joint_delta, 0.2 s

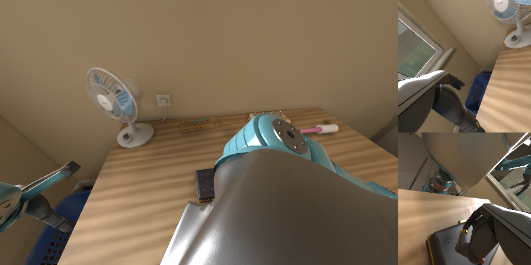R joints -55 7 64 131 97 -97 -97, 68 -378 62, 3 5 -100, 45 89 6, 2, tips 18 34 106, 18 58 108, 7 44 63. L joints 79 2 -66 107 34 -115 78, 471 -43 225, 0 0 -100, -100 0 0, 96, tips 15 12 123, 21 -106 124, 4 -106 125. Torso joints 251. Base. Head -68 42. Camera 123 -78 562, 28 -69 -67, -93 -38 0

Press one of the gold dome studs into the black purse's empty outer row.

R502499495496495502497498t500506498i501494497m500500500 B500500500 E501500
